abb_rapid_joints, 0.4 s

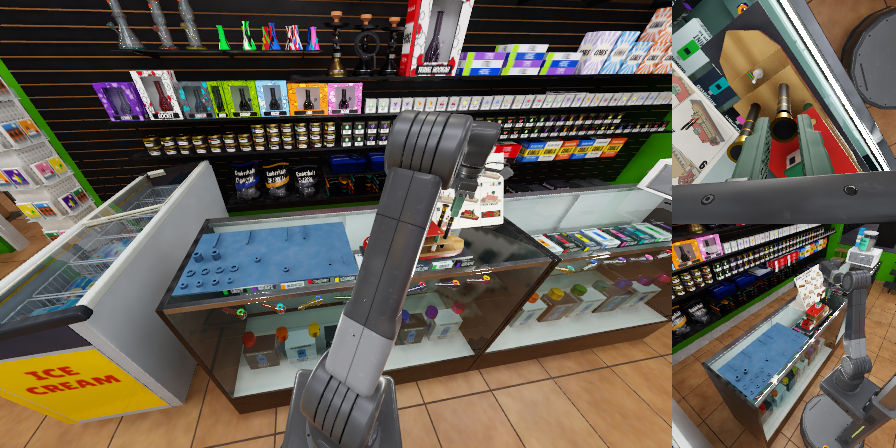R joints 28 37 53 0 89 -101, 545 -330 195, 0 0 -100, -96 30 0, 22. Torso joints 480. Head 4 36. Camera -81 4 579, 81 6 -59, 7 -100 0
MoveAbsJ [27.9,37.5,53.3,0.0,89.2,-100.6], vmax, fine, tool0;
g_MoveTo 22.0;
Set_torso [480.0];
Set_head [4.0,36.0];

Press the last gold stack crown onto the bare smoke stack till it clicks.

MoveAbsJ [27.9,37.9,54.7,0.1,87.4,-100.7], vmax, fine, tool0;
g_MoveTo 12.9;
Set_head [4.1,36.0];
